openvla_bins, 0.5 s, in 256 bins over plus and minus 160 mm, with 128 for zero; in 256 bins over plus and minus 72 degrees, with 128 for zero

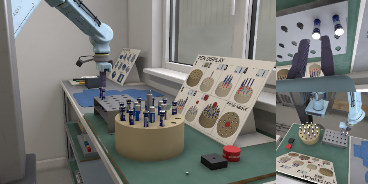R -150 -40 1106, 0 98 20, -36 -19 91, 23. Camera 350, 0 -98 -20

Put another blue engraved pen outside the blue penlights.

128 135 129 128 128 128 81
